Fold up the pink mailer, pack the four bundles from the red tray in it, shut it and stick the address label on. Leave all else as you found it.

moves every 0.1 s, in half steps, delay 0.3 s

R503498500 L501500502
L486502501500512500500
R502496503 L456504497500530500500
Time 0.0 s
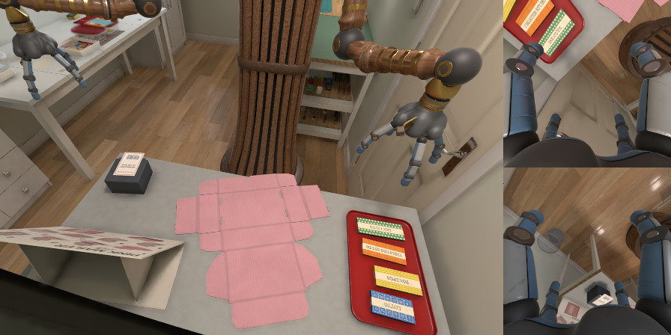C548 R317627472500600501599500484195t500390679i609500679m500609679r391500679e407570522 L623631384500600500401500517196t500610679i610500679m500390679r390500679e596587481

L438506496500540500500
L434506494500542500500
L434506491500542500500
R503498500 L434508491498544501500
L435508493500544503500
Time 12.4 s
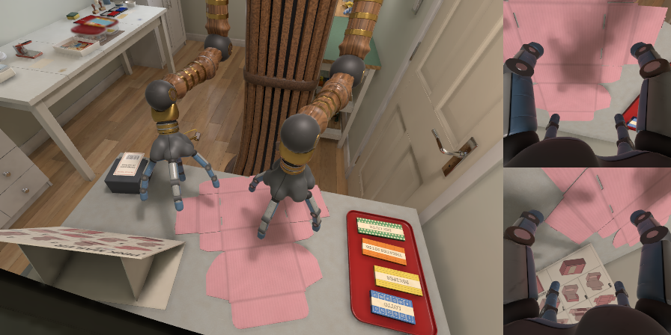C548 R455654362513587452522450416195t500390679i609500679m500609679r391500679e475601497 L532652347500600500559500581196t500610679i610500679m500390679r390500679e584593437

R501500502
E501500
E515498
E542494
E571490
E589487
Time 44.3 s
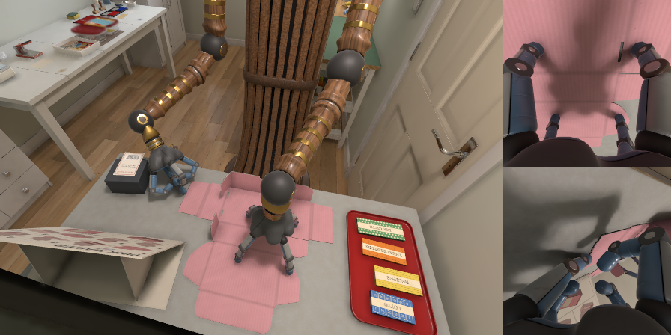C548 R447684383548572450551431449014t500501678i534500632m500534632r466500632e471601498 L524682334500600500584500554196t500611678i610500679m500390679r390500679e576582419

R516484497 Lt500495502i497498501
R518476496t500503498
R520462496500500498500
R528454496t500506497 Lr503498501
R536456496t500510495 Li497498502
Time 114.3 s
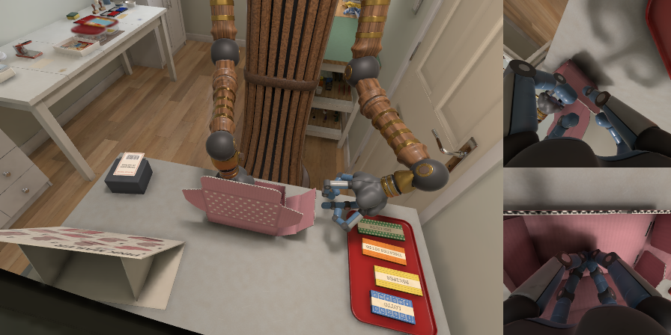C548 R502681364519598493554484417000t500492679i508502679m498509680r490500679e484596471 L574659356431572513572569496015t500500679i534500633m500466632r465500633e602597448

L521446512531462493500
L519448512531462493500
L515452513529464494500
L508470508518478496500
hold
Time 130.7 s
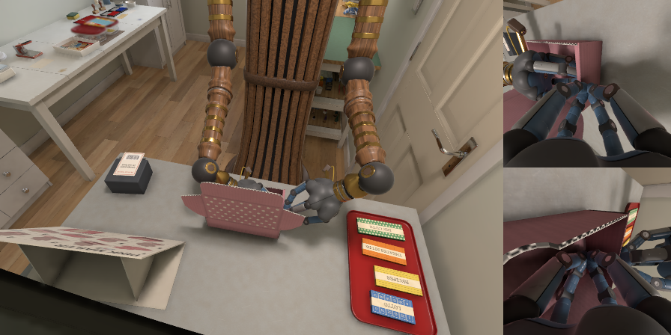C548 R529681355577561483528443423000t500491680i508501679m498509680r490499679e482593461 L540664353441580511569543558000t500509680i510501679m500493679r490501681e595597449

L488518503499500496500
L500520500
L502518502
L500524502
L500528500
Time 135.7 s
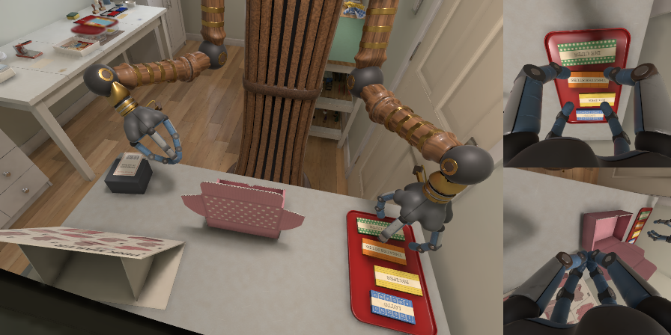C548 R448640380558578476544445429000t500491680i508501679m498509680r490499679e471601479 L616657329500600501587500550090t500555679i555500679m500445679r445500679e601598433

hold
hold
hold
hold
hold
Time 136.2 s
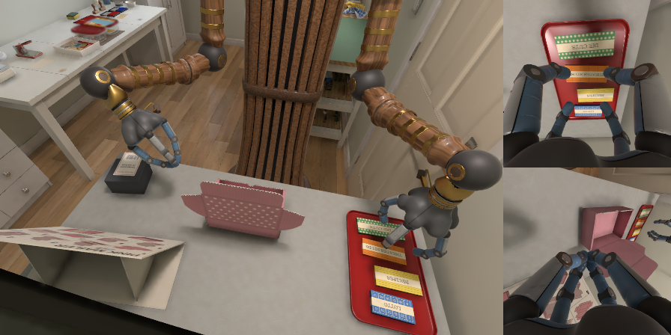C548 R448639380558577475544445429000t500491680i508501679m498509680r490499679e471601477 L617656329500600500586500550090t500555679i555500679m500445679r445500679e601598431

hold
hold
hold
L502528500
L505560497500502500500
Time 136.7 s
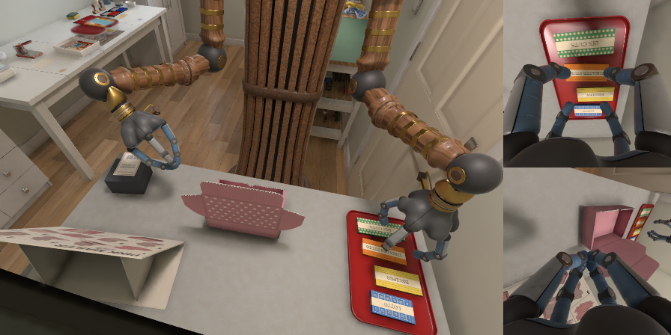C548 R448639378558578476544445429000t500491680i508501679m498509680r490499679e471601476 L616657328500600500587500550090t500555679i555500679m500445679r445500679e601598430

L505570497
L505566497
L504560499
L504552501
L502542502
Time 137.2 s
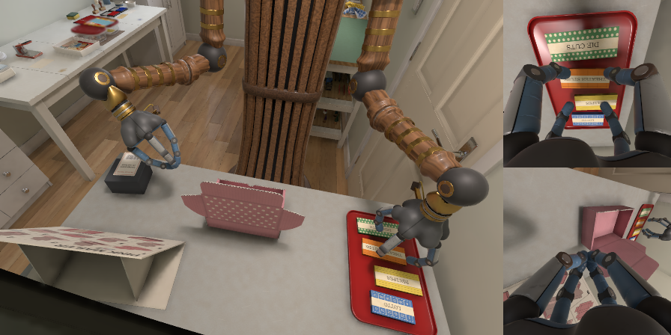C548 R448640378558578476544445429000t500491680i508501679m498509680r490499679e471601476 L618671327500600501587500549090t500555679i555500679m500445679r445500679e601598429

L502534502
L500520502
hold
hold
hold
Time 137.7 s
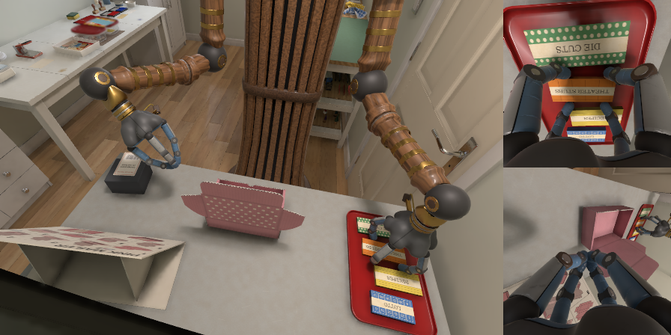C548 R448639378558577475544445429000t500491680i508501679m498509680r490499679e471601476 L618681327500600500587500549090t500555679i555500679m501446679r446500678e601598428

L501504504t500494500i495500500m500505500r505500500
Lt500489500i489500500m500511500r510500500
L501506504t500492500i492500500m500508500r507500500
Lt500491496i486500495m500515495r515500495
L500508502t500480491i471499487m500531487r530501487
L500510502t500471487i460498481m501541480r542502480
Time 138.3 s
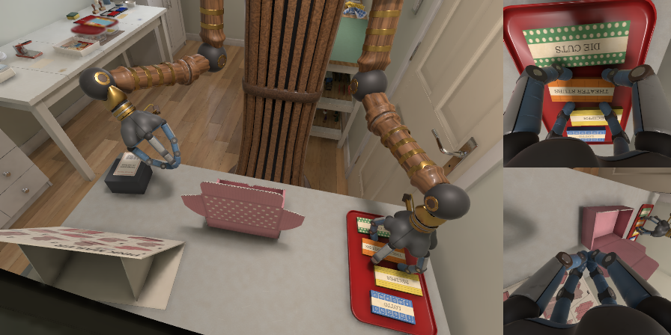C548 R448639378558577475544445429000t500491680i508501679m498509680r490499679e471601476 L618681327500600500587500549081t500550680i550501679m500449679r449500679e601598428

L500508502500502500500t500473488i465495484m504537483r537505483
L498504502t500473488i471491487m509531486r531510486
L499494504i473488488m512528487r529514487
L499480504t500476490i473486488m513529487r529517487
L497466505498500500500t500482493i472491487m507529486r530510486
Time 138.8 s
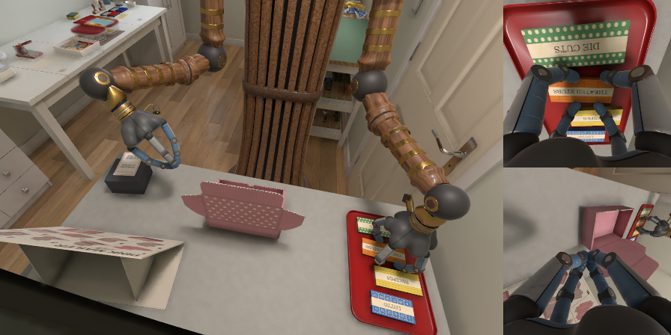C548 R448639378558577475544445429000t500491680i508501679m498509680r490499679e471601476 L619681327500600500587500549066t500545676i540508674m493460675r459492675e601598428

L493452508496500501500
L488444513494500501500
L487442515493500504500
L490462510
L497486505t500483492i476487487m508526487r525512487
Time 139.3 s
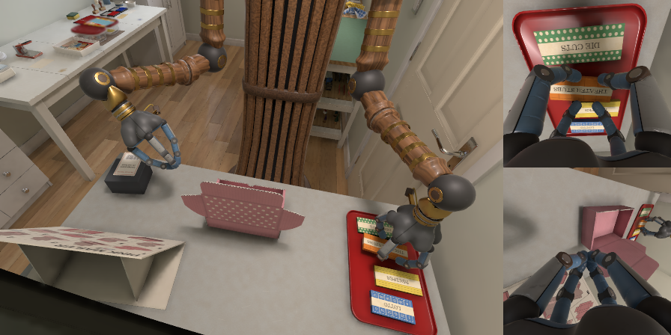C548 R448639378558578476544445429000t500491680i508501679m498509680r490499679e471601476 L617672328500600497587502549058t500540675i537512675m492463675r462489675e600599433

L500498500t500484493i477487488m508524488r522513489
Lt500485493i479486489m509521489r520514490
Lt500486494i480486490m509520490r519514491
Lr518514491
L486480513496500501500t500487494i481486491m509519491
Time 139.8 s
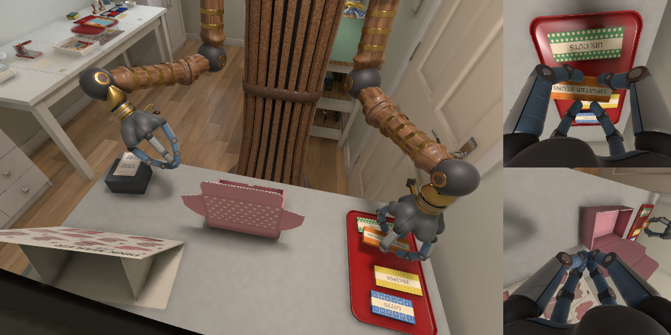C548 R448640378558578476544445429000t500491680i508501679m498509680r490499679e471601476 L616667329498600495587504549056t500540675i536514674m491464674r465486674e599599435

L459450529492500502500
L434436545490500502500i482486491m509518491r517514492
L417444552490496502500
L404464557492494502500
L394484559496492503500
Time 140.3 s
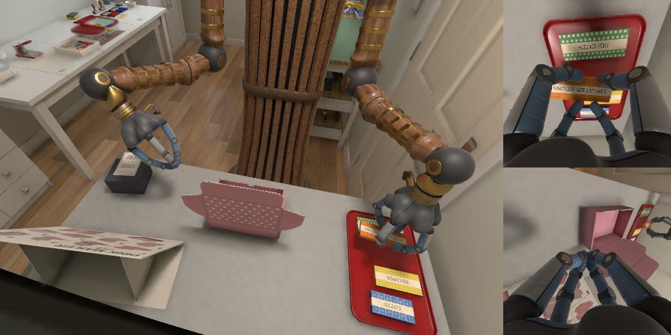C548 R448639378558578476544445429000t500491680i508501679m498509680r490499679e471601476 L608658334498599490587507549056t500540675i536514674m491464674r465486674e596601443

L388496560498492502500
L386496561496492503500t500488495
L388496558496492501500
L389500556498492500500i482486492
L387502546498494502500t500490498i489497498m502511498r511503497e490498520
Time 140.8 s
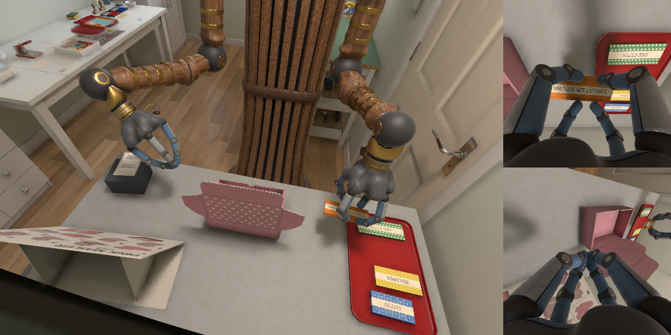C548 R448640378558577476544445429000t500491680i508501679m498509680r490499679e471601476 L579653349497599485583511555056t500540675i536514674m491464674r465486674e591601462

L384502533500496502500t500514508i523500512m500477512r477500512e491500496
L383504525m500475513
L382506523504500501500r478500509
L386508520
L385506518504502501500
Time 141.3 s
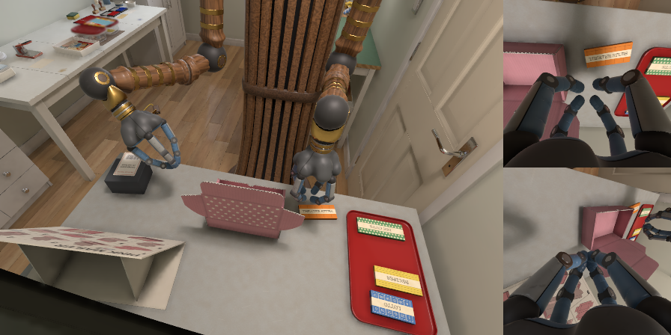C548 R448639378558577475544445429000t500491680i508501679m498509680r490499679e471601476 L547653360499599484580511559053t500538677i534500676m500466676r466500676e589600465

L385506516
L384506514503502504500
L411504513505500503500
L458500507
hold
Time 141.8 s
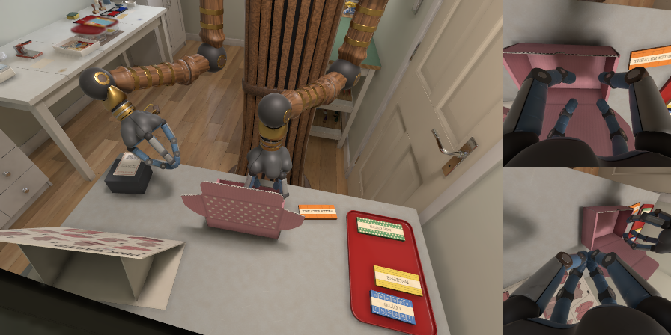C548 R448640378558578475544445429000t500491680i508501679m498509680r490499679e471601476 L514656364499599487580508559066t500543679i543500678m500458679r457500679e588601447

hold
hold
hold
hold
L504500497
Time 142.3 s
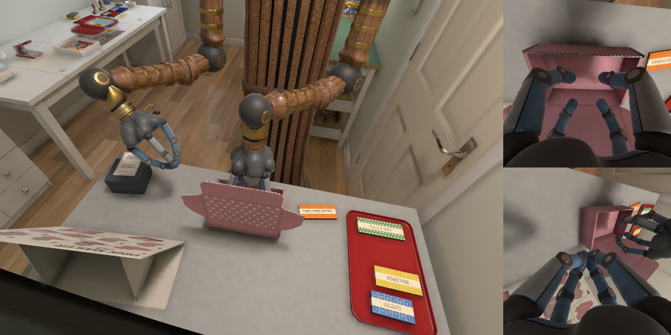C548 R448639378558577475544445429000t500491680i508501679m498509680r490499679e471601476 L509656365499599488580508560066t500543679i543500678m500458679r457500679e587600442

hold
hold
hold
L501528496506496499500
L498560490514492499500
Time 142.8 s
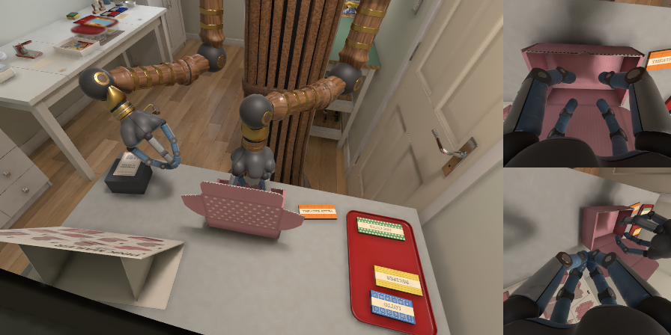C548 R448640378558577475543445429000t500491680i508501679m498509680r490499679e471601476 L509656365498599488580508560066t500543679i543500678m500458679r457500679e587600442

L499570486516492499500
L501564487514492499500
L501554494
L500544500
L502542502500500502500
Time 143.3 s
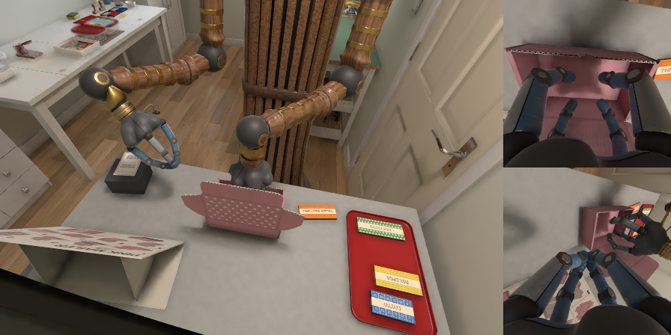C548 R448640378558577476544445429000t500491680i508501679m498509680r490499679e471601476 L509670362501600499576500565066t500543679i543500678m500458679r457500679e585599433

L504540501
L504524499
hold
L502498502
hold
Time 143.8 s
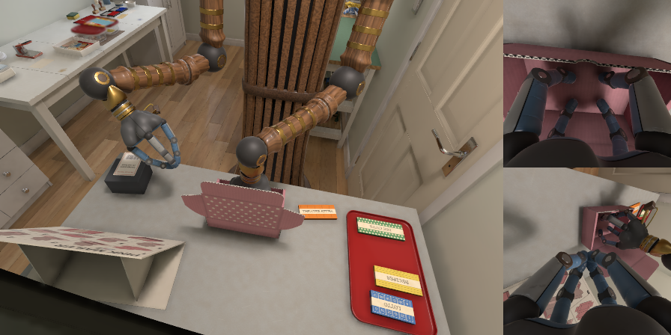C548 R448640378558577475544445429000t500491680i508501679m498509680r490499679e471601476 L508681362500600500576499565066t500543679i543500678m500458679r457500679e585598431

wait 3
L502498502
hold
hold
L504456509494502501500t500503500i503500500m500497500r497500500
L505412515490504502500t500509500i509500500m500491500r491500500
L508396517490504500500t500514500i514500500m500486500r486500500
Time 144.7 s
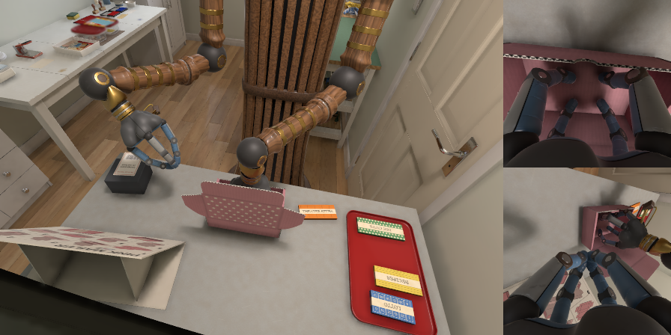C548 R448640378558577475544445429000t500491680i508501679m498509680r490499679e471601476 L509681362500600500576500565066t500543679i543500678m500458679r457500679e585598431

L515406515490502500500i512500500m500488500r488500500
L555432511492500500500
L602460507496496499500t500502500
L629478503498494498500
L638490504500492498500
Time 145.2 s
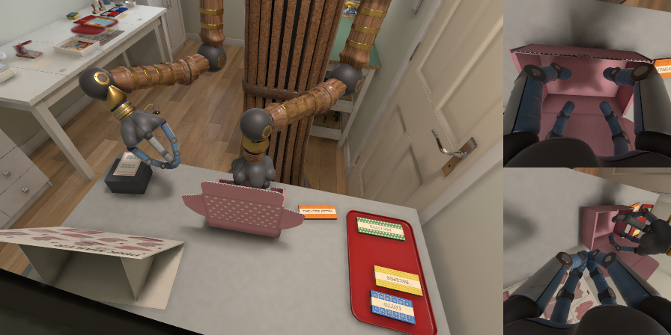C548 R448640378558577475543445429000t500491680i508501679m498509680r490499679e471601476 L511659365498600492577507563093t500556679i556500679m500444679r444500679e588600445

L635504502502492498500
L626520498504492497500e496496550
L609536495505494497500
L592548493509494496500
L584556492512494498500
